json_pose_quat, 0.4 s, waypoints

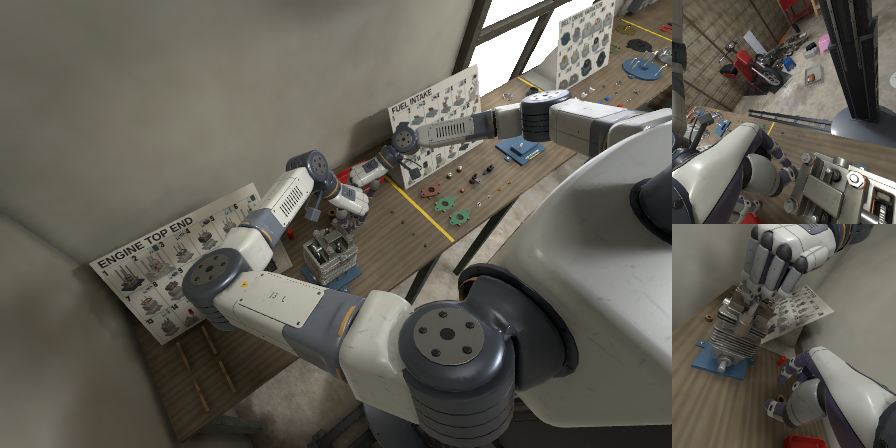R 540 -53 148, -1 24 -97, 27 94 23, 16, tips 23 25 125, 21 67 126, 7 44 74, -10 40 66, -21 39 60. L 444 44 217, 0 0 -100, 62 79 0, 0, tips 21 -40 123, 16 -53 125, 6 -45 63, -11 -43 56, -22 -42 51. Base. Camera 88 344 950, 44 -31 -84, -58 -82 0
{"right": {"position": [0.540, -0.053, 0.148], "rotation": [0.021, -0.134, -0.984, -0.118], "gripper": 0.016, "thumb": [0.023, 0.025, 0.125], "index": [0.021, 0.067, 0.126], "middle": [0.007, 0.044, 0.074], "ring": [-0.010, 0.040, 0.066], "little": [-0.021, 0.039, 0.060]}, "left": {"position": [0.444, 0.044, 0.217], "rotation": [0.000, 0.328, 0.945, 0.002], "gripper": 0.000, "thumb": [0.021, -0.040, 0.123], "index": [0.016, -0.053, 0.125], "middle": [0.006, -0.045, 0.063], "ring": [-0.011, -0.043, 0.056], "little": [-0.022, -0.042, 0.051]}, "base": [0.000, 0.000, 0.000]}

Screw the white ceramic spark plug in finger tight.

{"right": {"position": [0.541, -0.054, 0.147], "rotation": [0.022, -0.134, -0.984, -0.118], "gripper": 0.015, "ring": [-0.010, 0.040, 0.065]}, "left": {"position": [0.448, 0.043, 0.218], "rotation": [0.001, 0.677, 0.736, 0.001], "thumb": [0.015, -0.043, 0.122], "index": [0.017, -0.047, 0.123], "little": [-0.021, -0.042, 0.051]}}
